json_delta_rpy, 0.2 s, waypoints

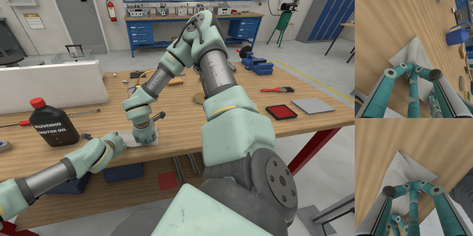R 431 -379 22, 20 -23 -95, -63 71 -31, 0, tips 0 -9 147, 8 2 146, -6 3 145. L 521 -297 26, 50 -58 -64, 42 -49 77, 0, tips 0 4 147, 9 -6 148, -5 -4 149. Camera 73 -74 532, 41 -64 -65, -84 -55 0

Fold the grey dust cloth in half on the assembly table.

{"right": {"position": {"x": -1.3, "y": 1.2, "z": -7.8}, "rotation": {"roll": 0.0, "pitch": 0.0, "yaw": -0.3}, "grip": 0.27, "thumb": {"thumb_x": 0.0, "thumb_y": 29.4, "thumb_z": -21.2}, "index": {"index_x": -35.2, "index_y": -17.3, "index_z": -30.3}, "middle": {"middle_x": 31.3, "middle_y": -17.3, "middle_z": -29.1}}, "left": {"position": {"x": -0.8, "y": 1.2, "z": -7.5}, "rotation": {"roll": 0.0, "pitch": 0.0, "yaw": -0.2}, "grip": 0.33, "thumb": {"thumb_x": 0.0, "thumb_y": -29.5, "thumb_z": -22.2}, "index": {"index_x": -36.1, "index_y": 22.6, "index_z": -34.0}, "middle": {"middle_x": 37.3, "middle_y": 22.1, "middle_z": -36.6}}}
